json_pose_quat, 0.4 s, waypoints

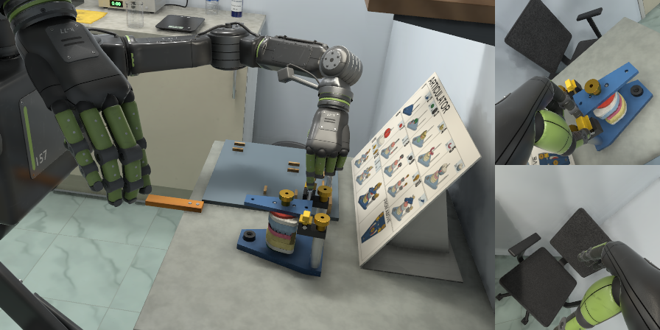R 357 -309 379, 0 0 -100, 86 -51 0, 96, tips 15 -12 123, 21 106 124, 4 106 125, -13 107 122, -28 104 102. L 548 137 137, -2 -1 -100, -1 100 -1, 6, tips 15 -32 124, 15 -61 125, 7 -45 63, -10 -42 56, -22 -41 51. Base. Camera 583 -726 645, -16 85 -49, 97 22 7
{"right": {"position": [0.357, -0.309, 0.379], "rotation": [0.000, 0.868, 0.497, 0.000], "gripper": 0.096, "thumb": [0.015, -0.012, 0.123], "index": [0.021, 0.106, 0.124], "middle": [0.004, 0.106, 0.125], "ring": [-0.013, 0.107, 0.122], "little": [-0.028, 0.104, 0.102]}, "left": {"position": [0.548, 0.137, 0.137], "rotation": [0.009, 0.003, -1.000, 0.004], "gripper": 0.006, "thumb": [0.015, -0.032, 0.124], "index": [0.015, -0.061, 0.125], "middle": [0.007, -0.045, 0.063], "ring": [-0.010, -0.042, 0.056], "little": [-0.022, -0.041, 0.051]}, "base": [0.000, 0.000, 0.000]}

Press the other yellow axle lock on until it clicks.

{"left": {"position": [0.548, 0.137, 0.132], "rotation": [0.013, 0.003, -1.000, 0.006], "gripper": 0.000, "thumb": [0.017, -0.049, 0.118], "index": [0.019, -0.044, 0.120], "ring": [-0.011, -0.041, 0.057], "little": [-0.021, -0.040, 0.052]}}
